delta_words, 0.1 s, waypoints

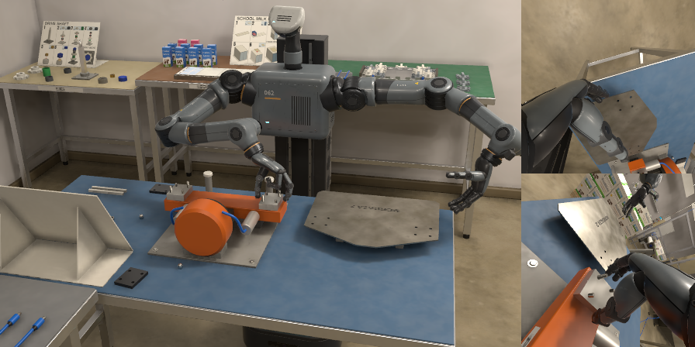R 11 871 1744, -7 94 -33, 97 -1 -25, 74, tips 16 1 123, 28 92 124, 6 92 124, -13 40 66. L 548 830 1651, -95 26 -15, -26 -97 -3, 96, tips 17 13 122, 29 -106 123, 6 -107 125, -18 -107 121. Base. Camera 990, -1 41 91, 100 3 0

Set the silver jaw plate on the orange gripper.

R up 50 cw 1 open 1t500500500i500501500m500499500r500500501 L right 0 tipaway 0t500500500i500500500m500500500r500500500 B500500500
